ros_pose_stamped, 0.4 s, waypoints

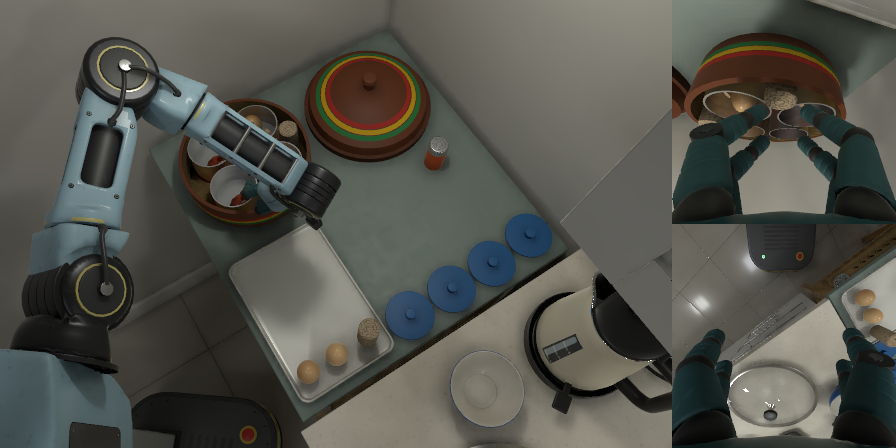R 348 17 1098, 0 0 -100, 0 100 0, 112, tips 19 -66 131, 19 66 131, -19 66 131, -19 -66 131. L 215 544 962, -47 40 -79, -65 -76 0, 31, tips 18 23 131, 19 -24 131, -19 -23 131, -19 23 131. Base. Camera 382 92 1898, -3 38 -93, 100 8 0
right_pose: {position: {x: 0.3481, y: 0.0166, z: 1.0985}, orientation: {x: 0.000, y: -1.000, z: 0.001, w: 0.001}}
right_gripper: {position: 0.1117}
right_thumb: {thumb_x: 0.0186, thumb_y: -0.0658, thumb_z: 0.1312}
right_index: {index_x: 0.0186, index_y: 0.0657, index_z: 0.1312}
right_middle: {middle_x: -0.0186, middle_y: 0.0657, middle_z: 0.1312}
right_ring: {ring_x: -0.0186, ring_y: -0.0657, ring_z: 0.1312}
left_pose: {position: {x: 0.2151, y: 0.5441, z: 0.9616}, orientation: {x: -0.888, y: 0.326, z: 0.304, w: 0.114}}
left_gripper: {position: 0.0311}
left_thumb: {thumb_x: 0.0184, thumb_y: 0.0233, thumb_z: 0.1312}
left_index: {index_x: 0.0186, index_y: -0.0240, index_z: 0.1308}
left_middle: {middle_x: -0.0186, middle_y: -0.0233, middle_z: 0.1312}
left_ring: {ring_x: -0.0186, ring_y: 0.0226, ring_z: 0.1306}
base: {forward: 0.0000, left: 0.0000, turn_left: 0.000}

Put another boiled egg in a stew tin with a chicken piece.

right_pose: {position: {x: 0.3480, y: 0.0165, z: 1.0984}, orientation: {x: 0.000, y: -1.000, z: 0.001, w: 0.001}}
left_pose: {position: {x: 0.2748, y: 0.3792, z: 0.9593}, orientation: {x: -0.927, y: 0.185, z: 0.321, w: 0.064}}
left_gripper: {position: 0.0310}
left_index: {index_x: 0.0186, index_y: -0.0237, index_z: 0.1308}
left_middle: {middle_x: -0.0186, middle_y: -0.0236, middle_z: 0.1312}
left_ring: {ring_x: -0.0186, ring_y: 0.0224, ring_z: 0.1308}
base: {forward: -0.0001, left: 0.0001, turn_left: 0.000}
